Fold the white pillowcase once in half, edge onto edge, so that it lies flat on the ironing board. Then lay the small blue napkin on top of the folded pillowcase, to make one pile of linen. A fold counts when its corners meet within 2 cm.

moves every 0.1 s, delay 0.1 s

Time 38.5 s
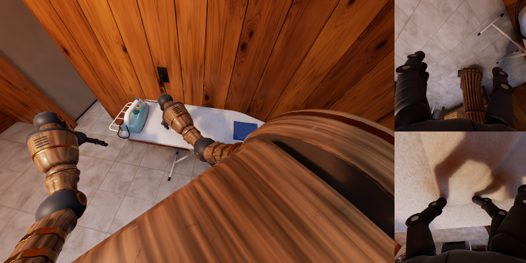C553 R459673386501600500598499478051t500462644i523602629m500532645r477602629e508619316 L359654333500600500583500556126t500576645i523426647m500426647r477426647e407606263

R496501500t500528494i500494505m500465488r500494505 L500500500
R497502501t500528492i500494505m500467486r500492506
R497501501t500495503i500504497m500516505r500502498
R497499501t500484505m500528510
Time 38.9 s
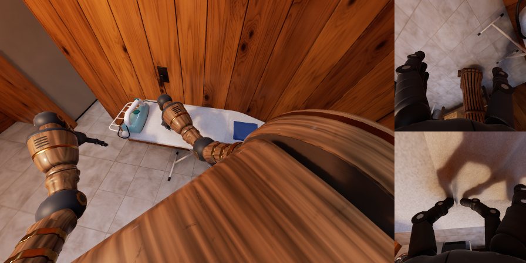C553 R458674386501600500598499478001t500483640i523597633m500502636r477597634e508618316 L359654333500600500583500556126t500576645i523426647m500426647r477426647e407606263

R497500500t500481506m500531510
R497502499t500484504m500514503r500503497
R496503500t500487502m500508501
R496503500t500487502
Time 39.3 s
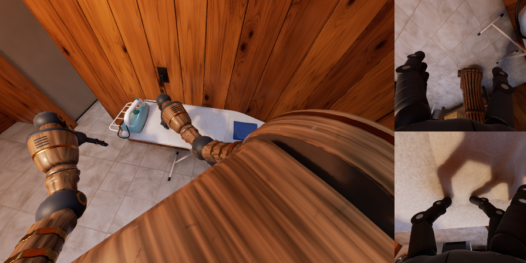C553 R456673387501600500598499478036t500473644i523603629m500527646r477602630e506618317 L359653333500600500583500556126t500576645i523426647m500426647r477426647e407606263

R496503500m500504501
R496503500t500489501m500504501
R496503500
R496502500
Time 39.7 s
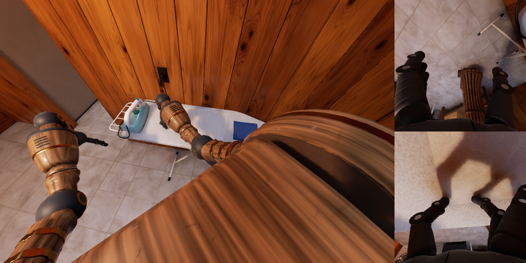C553 R455673387501600500597499478044t500468645i523603629m500530646r477602629e505617318 L359654333500600500583500556126t500576645i523426647m500426647r477426647e407606263

R495502500
R496501500
R496501500
R497502500t500495501
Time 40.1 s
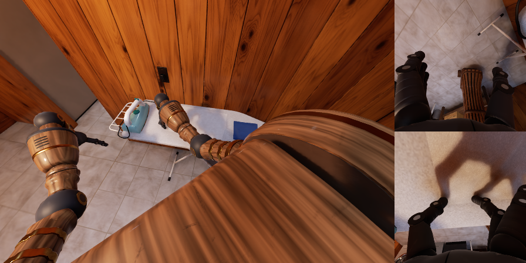C553 R454673387501600500598499478047t500465645i523603629m500530647r477602629e504616318 L359654333500600500583500556126t500576645i523426647m500426647r477426647e407606263

Rt500496501
R500501500t500497501 L500499500
R499502500t500498501
R498502500t500499501 L498500500
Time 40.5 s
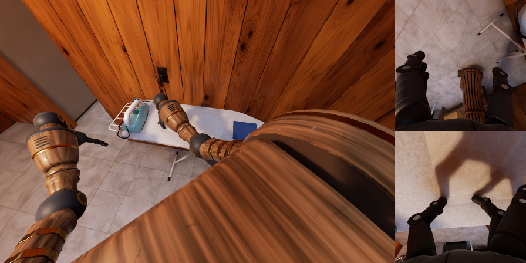C553 R453673387501600500598499478049t500464645i523603629m500531647r477602629e504615319 L359653333500600500583500556126t500576645i523426647m500426647r477426647e407606263

Rt500500501m500501501
hold
Rt500499500m500499500
R501502500t500499500m500498500 L501500501
